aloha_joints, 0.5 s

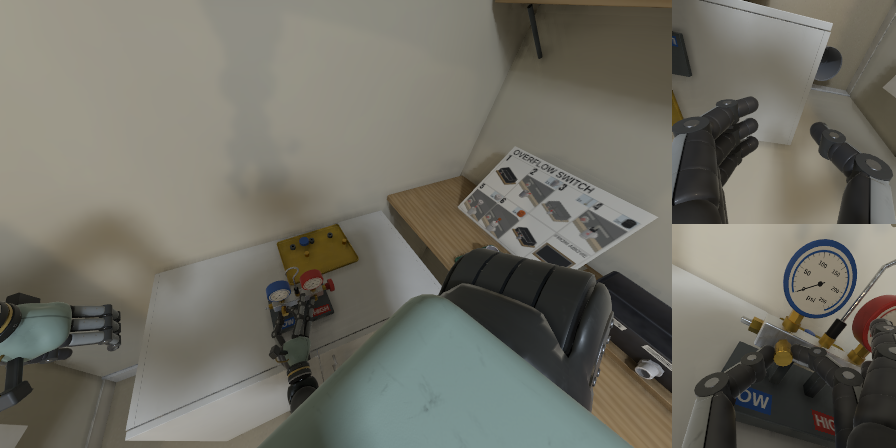R joints -28 -6 -36 92 53 27 58, 424 -112 87, 95 -32 0, -27 -80 54, 12, tips 0 -17 144, 23 86 141, 0 13 146, -23 87 141. L joints 119 47 -112 121 -75 7 62, 501 213 318, 19 -4 -98, 19 98 0, 52, tips 0 36 145, 23 -34 147, 0 -34 147, -23 -34 147. Torso joints 830. Base. Head -40 46. Camera 115 -50 759, 53 -45 -72, -64 -77 0
[2.074, 0.816, -1.948, 2.107, -1.302, 0.120, 1.076, 0.41, 0.000, 0.036, 0.145, 0.023, -0.034, 0.147, 0.000, -0.034, 0.147, -0.023, -0.034, 0.147, -0.480, -0.107, -0.625, 1.612, 0.924, 0.465, 1.016, 0.10, 0.000, -0.017, 0.144, 0.023, 0.086, 0.141, 0.000, 0.013, 0.146, -0.023, 0.087, 0.141, 0.830, 0.000, 0.000, 0.000, -0.695, 0.798]

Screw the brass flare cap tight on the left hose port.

[2.075, 0.816, -1.948, 2.107, -1.303, 0.122, 1.075, 0.41, 0.000, 0.036, 0.145, 0.023, -0.034, 0.147, 0.000, -0.034, 0.146, -0.023, -0.034, 0.147, -0.484, -0.114, -0.617, 1.609, 0.913, 0.475, 1.918, 0.00, 0.000, -0.012, 0.142, 0.023, 0.084, 0.142, 0.000, 0.005, 0.143, -0.023, 0.086, 0.141, 0.830, 0.000, 0.000, 0.000, -0.693, 0.798]
